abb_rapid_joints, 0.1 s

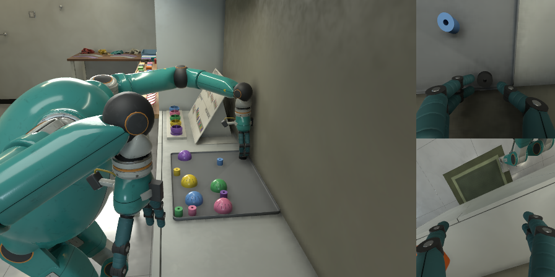R joints -28 81 82 124 -73 115 135, 250 -480 168, 0 0 -100, 36 93 0, 126, tips 0 -75 146, 12 74 147, -12 74 147. L joints 110 55 -79 81 -87 83 132, 605 163 40, 7 -1 -100, 14 99 0, 38, tips 0 28 145, 12 -27 147, -12 -27 147. Torso joints 394. Base. Camera 301 -908 543, 14 91 -38, 99 -14 2
T_ROB_R: MoveAbsJ [-28.4,80.8,82.0,123.8,-72.5,115.1,135.0], vmax, fine, tool0;
T_ROB_R: g_MoveTo 126.1;
T_ROB_R: Set_thumb [0.0,-74.9,145.6];
T_ROB_R: Set_index [11.5,73.7,146.7];
T_ROB_R: Set_middle [-11.5,73.7,146.7];
T_ROB_L: MoveAbsJ [110.4,55.3,-79.1,80.8,-86.7,83.0,132.1], vmax, fine, tool0;
T_ROB_L: g_MoveTo 38.5;
T_ROB_L: Set_thumb [0.0,28.4,145.5];
T_ROB_L: Set_index [11.5,-27.2,146.8];
T_ROB_L: Set_middle [-11.5,-27.3,146.6];
Set_torso [393.6];
Set_base [0.0,0.0,0.0];

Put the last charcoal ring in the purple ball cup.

T_ROB_R: Set_index [11.5,73.6,146.8];
T_ROB_R: Set_middle [-11.5,73.6,146.8];
T_ROB_L: MoveAbsJ [109.1,55.0,-79.5,80.8,-87.6,81.7,132.1], vmax, fine, tool0;
T_ROB_L: g_MoveTo 38.3;
T_ROB_L: Set_thumb [0.0,28.5,145.4];
T_ROB_L: Set_index [11.5,-27.3,146.7];
T_ROB_L: Set_middle [-11.5,-26.9,146.5];
Set_base [0.0,0.1,0.0];
